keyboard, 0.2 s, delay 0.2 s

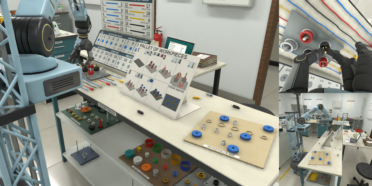R -378 493 1603, -7 100 3, -95 -7 29, 3, tips 0 -15 176, 30 101 174, 0 12 178, -30 100 173. Base. Camera 566, 0 41 91, 100 1 0

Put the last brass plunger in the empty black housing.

> f1 x3
